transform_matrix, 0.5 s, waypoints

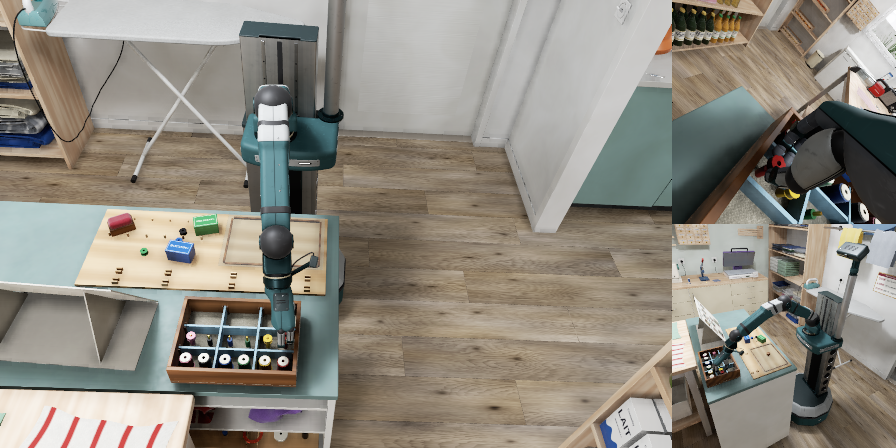R 779 120 65, 1 0 -100, 99 14 1, 13, tips 14 31 125, 21 60 125, 4 58 125. Base. Camera 1401 212 1133, -68 0 -73, -5 100 6
matrix: -0.142 0.990 0.006 0.779 0.990 0.142 0.001 0.120 0.001 0.006 -1.000 0.065; gripper: 0.013; thumb: 0.014 0.031 0.125; index: 0.021 0.060 0.125; middle: 0.004 0.058 0.125
base: 0.000 0.000 0.000

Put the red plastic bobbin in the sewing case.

matrix: -0.142 0.990 0.005 0.779 0.990 0.142 0.001 0.119 0.000 0.005 -1.000 0.062; gripper: 0.000; thumb: 0.014 0.040 0.123; index: 0.020 0.055 0.124; middle: 0.004 0.053 0.123
